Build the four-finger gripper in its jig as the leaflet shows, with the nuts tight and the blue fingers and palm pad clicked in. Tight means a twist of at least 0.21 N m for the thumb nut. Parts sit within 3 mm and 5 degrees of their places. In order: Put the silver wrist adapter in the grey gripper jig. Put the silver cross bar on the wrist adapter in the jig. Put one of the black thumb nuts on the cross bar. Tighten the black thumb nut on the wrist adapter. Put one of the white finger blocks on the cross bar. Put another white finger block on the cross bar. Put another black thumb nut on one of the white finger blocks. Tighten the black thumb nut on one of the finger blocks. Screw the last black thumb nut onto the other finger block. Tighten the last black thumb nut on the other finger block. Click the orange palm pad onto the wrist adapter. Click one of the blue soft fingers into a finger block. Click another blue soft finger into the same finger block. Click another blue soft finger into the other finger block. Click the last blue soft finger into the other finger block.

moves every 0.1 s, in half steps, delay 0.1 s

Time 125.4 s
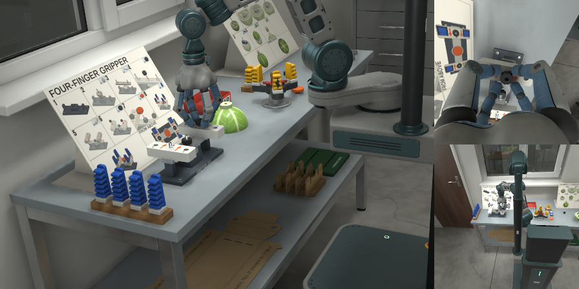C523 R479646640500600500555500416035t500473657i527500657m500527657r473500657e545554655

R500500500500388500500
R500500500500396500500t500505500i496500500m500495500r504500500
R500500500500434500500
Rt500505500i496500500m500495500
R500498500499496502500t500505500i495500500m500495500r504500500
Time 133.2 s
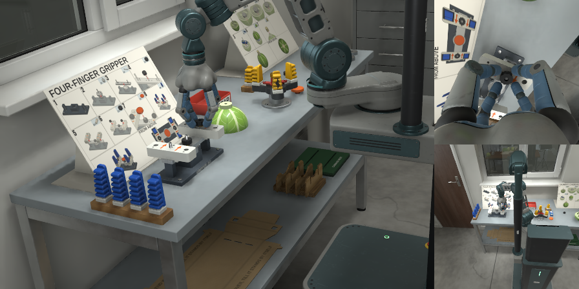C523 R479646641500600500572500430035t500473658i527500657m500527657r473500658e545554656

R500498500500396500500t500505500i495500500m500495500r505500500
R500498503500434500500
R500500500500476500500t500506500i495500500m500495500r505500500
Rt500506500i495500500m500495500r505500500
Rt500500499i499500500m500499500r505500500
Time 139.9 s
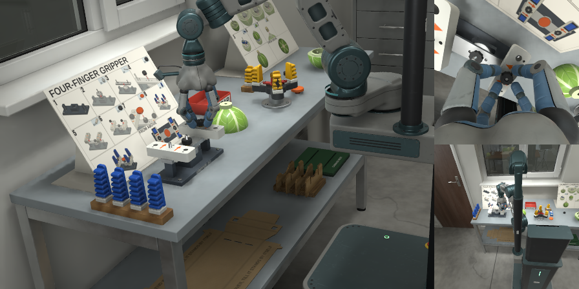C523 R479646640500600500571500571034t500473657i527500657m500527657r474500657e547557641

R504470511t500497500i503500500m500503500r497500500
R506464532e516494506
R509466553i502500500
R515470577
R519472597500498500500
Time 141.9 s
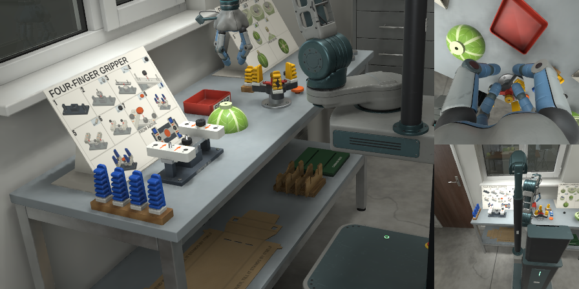C523 R507631731500600499567501574040t500470657i529500657m500529657r471500657e555553678

R553506597
R555508598502498501500
R556508597502498501500
R557510595
R557514595
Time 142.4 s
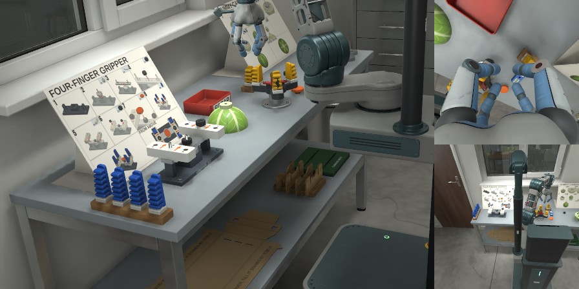C523 R522632757500600500566500575040t500470657i529500657m500529657r471500657e555555695

R561518594500498500500
R563520592
R563524589503498500500
R564528588503498500500
R562536584
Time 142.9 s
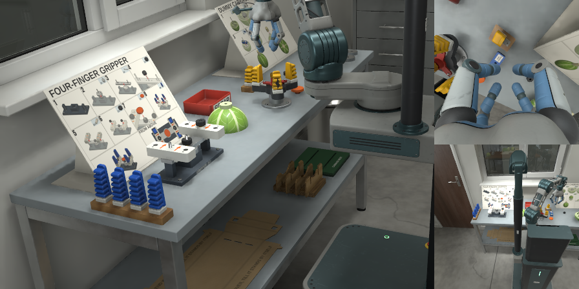C523 R536636780500600499565501576040t500470657i529500657m500529657r471500657e559560715

R562542581
R556548570
R546554556502498501500e518538553
R532554539e513532540
R519548524
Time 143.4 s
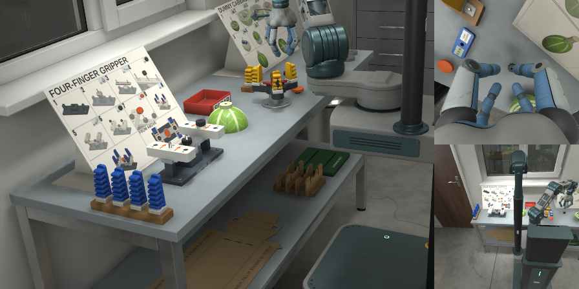C523 R553649802500600499564501577040t500470657i529500657m500529657r471500657e565568733

R509538511
R505528504501500498500
R502514501
R500504500
hold
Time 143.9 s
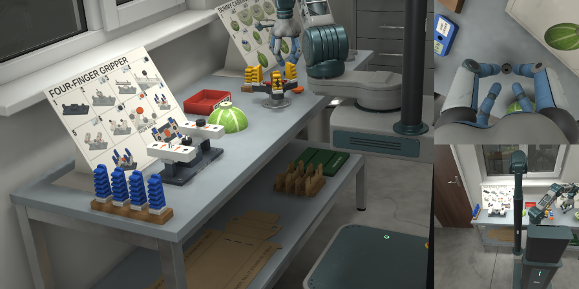C523 R556658806500600500563500578040t500470657i529500657m500529657r471500657e565572738

hold
R498516499
R498532499
R500540500
R500538500
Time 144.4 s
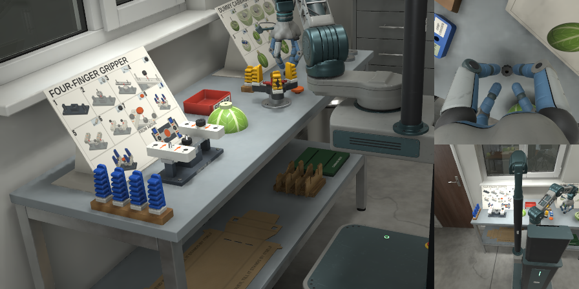C523 R556662806500600500563500578040t500470657i529500657m500529657r471500657e565573738

R500530500
R498522499
R500510500
hold
R500500500
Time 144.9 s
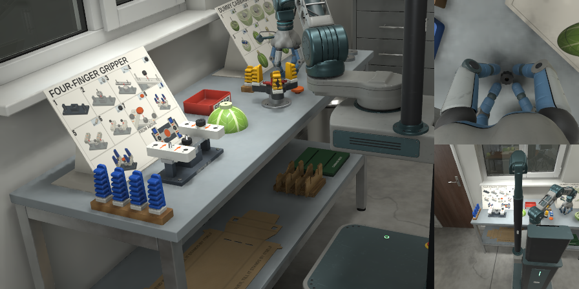C523 R556669806500600500563500578040t500470657i529500657m500529657r471500657e565576740

Rt500504500i496500500m500495500r504500500
hold
Ri496500500r504500500
Rt500504500i496500500m500495500r505500500
Ri496500500m500495500
Rt500504500i496500500m500495500r505500500
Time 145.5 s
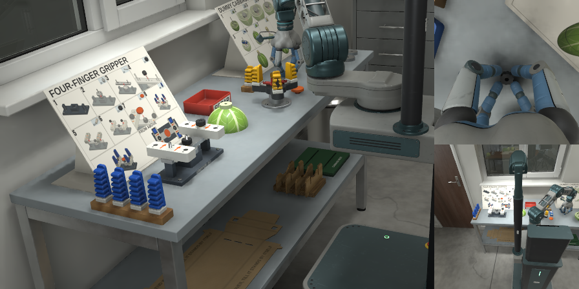C523 R556669806500600500563500578030t500475657i525500657m500524657r475500657e565576740

Rt500504500i495500500m500495500r505500500
Rt500504500i501500500m500501500r499500500
Rt500504498i491500496m500491496r509500496
Rt500515491i474500485m500474485r526500485
Rt500524484i461500473m500460472r539500473
Rt500526483i459500469m500459468r541500469
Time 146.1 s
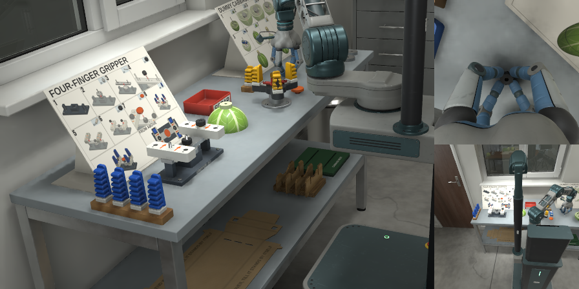C523 R556669806500600500563500578021t500480656i521500657m500520657r480500657e565576740

Ri460500470m500459469
Rt500525485r540500470
hold
hold
R498480499
R498458496500498500500
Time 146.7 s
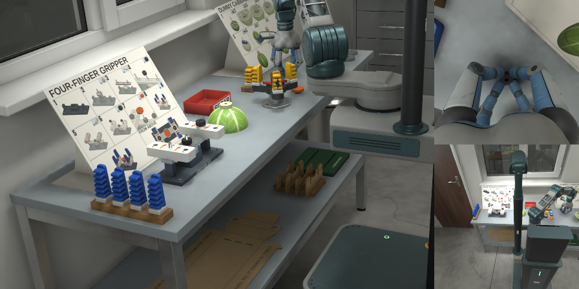C523 R556668806500600500563500578019t500481655i520500656m500519657r480500657e565576740

R495438488500490500500
R489426477500482500500
R477416456500468500500
R469414435500454500500
R462422422498442499500
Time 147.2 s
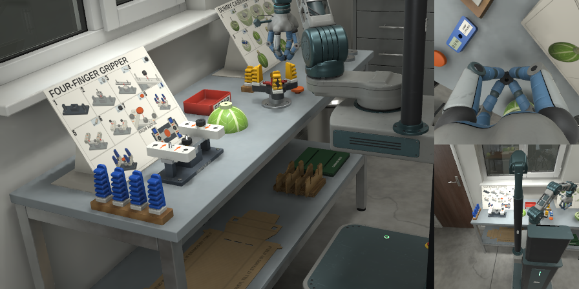C523 R552650798500600501548499588019t500481655i520500656m500519657r480500657e564567731

R457434412498436499500
R452446402498430499500
R449454397498426499500
R451462396498424499500
R449468394498422499500e491482410
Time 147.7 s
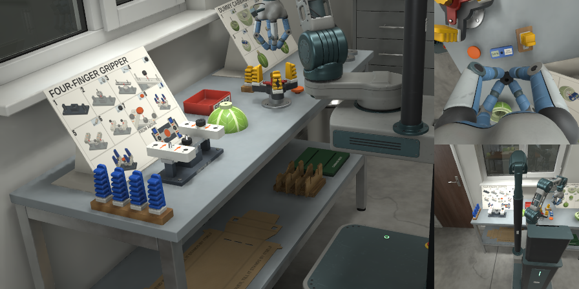C523 R540634774500600501487499599019t500481655i520500656m500519657r480500657e561556708

R448474393498420499500
R446478392498420499500
R448482393498422499500
R446484392498422499500
R446486392498420499500
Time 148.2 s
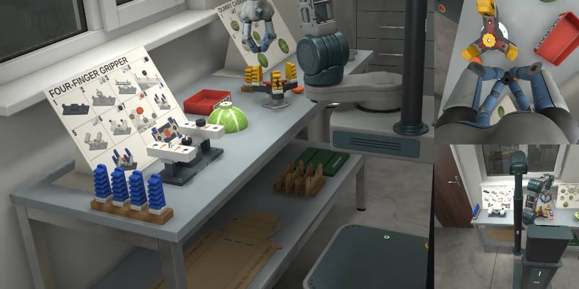C523 R526628745500600501424499565019t500481655i520500656m500519657r480500657e561551684

R448490393498420499500
R449492391497420500500
R447494390497420500500
R446496392500420500500t500524486i460501471m500459468r540501470
R446498392500420500500e503498460
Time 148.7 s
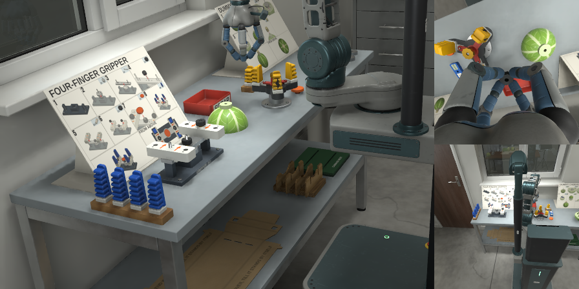C523 R512625715499600501400500495019t500481655i520500656m500519657r480500657e565550668

R447500390497420500500
R448502393497422500500
R448504393499422502500
R446504392499420502500
R446506392500420500500
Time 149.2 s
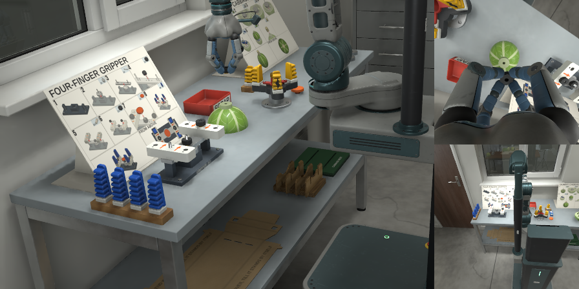C523 R498626686499600500430499429019t500480655i520500656m500519657r480500657e565550660

R448508393500420500500
R448508393499420502500
R448510393499422502500e460508476
R448512393499422502500e454512473
R447514390499420502500e449516474
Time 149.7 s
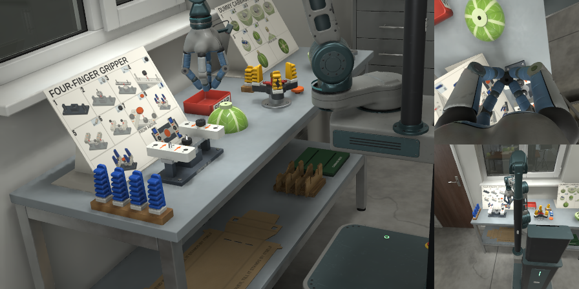C523 R484628657500600500497500400019t500480655i520500656m500519657r480500657e556551655

R448514393499420502500i460501470r540501469e444520472
R446516394499422502500e441524467
R446520394499422502500e439530463
R449522397497424500500e438538462
R453524405497430500500
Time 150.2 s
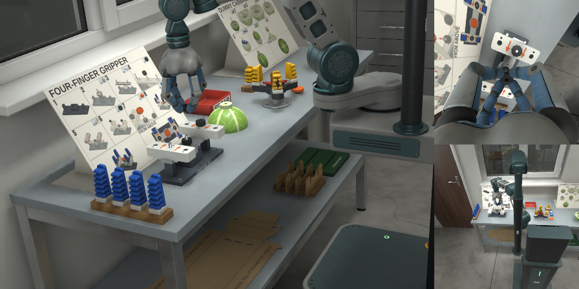C523 R470633628501600500566499425019t500480655i520500656m500519657r480500656e541557646

R458524418499440502500
R465524434499450502500
R471524451499462502500
R480522472497478503500i460501470r540501469
R491520486497490503500i460501470r540501469
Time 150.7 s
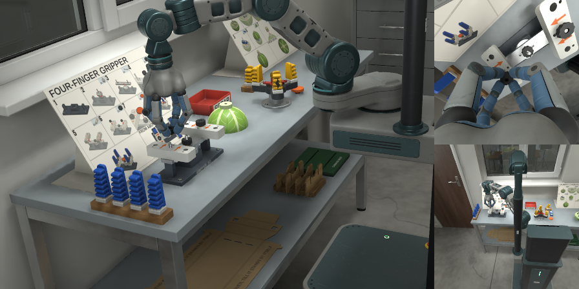C523 R461639609502600500593498464019t500480655i520500656m500519657r480500656e527569636

R497510497499496502500i460501470r540501469
Ri460501470r540501469
R500500500i460501470r540501469
Ri460501470r540501469
Ri460501470r540501469
R500504503i460501470r540501469
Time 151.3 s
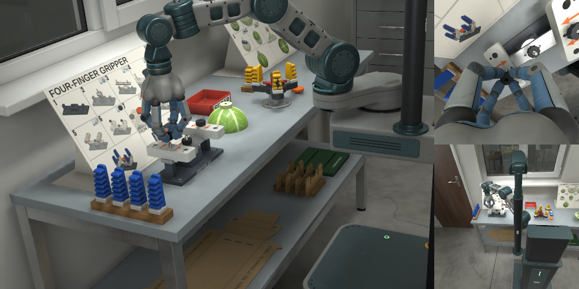C523 R460641608501600499594498466019t500480655i520500656m500519657r480500656e526570635

R500510503500500497500i460501470r540501469
R500512503i460501470m500459467r540501469
R502514501t500523486i460501470r540501469
R503512500i460501470r540501469
R501510498t500524486i460501470m500459468r540501469
